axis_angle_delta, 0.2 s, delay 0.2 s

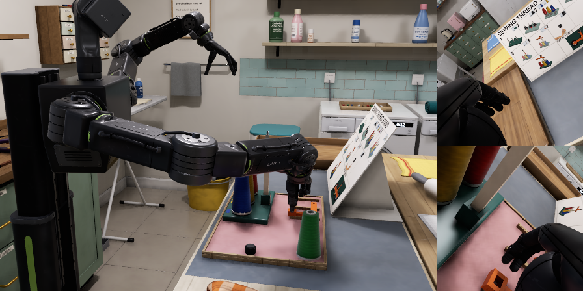R 603 -56 50, 0 0 -100, 18 98 0, 35, tips 12 16 105, 20 63 105, 5 63 105, -8 34 56, -18 33 50. L 393 412 366, 0 0 -100, -100 0 0, 81, tips 13 10 103, 18 -89 104, 3 -90 105, -11 -90 102, -24 -88 86. Base. Camera 436 -1170 500, -3 97 -25, 100 3 0

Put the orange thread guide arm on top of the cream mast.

right position: -0.1 0.0 -2.0; rotation: -0.06 -0.77 -0.63 0.3; gripper: 0.4; thumb: 0.0 1.1 -0.1; index: 0.0 -1.1 0.0; middle: 0.0 -1.0 0.0; ring: 0.0 0.0 0.0; little: 0.0 0.0 0.0
left position: 0.0 0.0 0.0; rotation: 0.95 0.31 0.00 0.1
base: 0.0 0.0 0.0
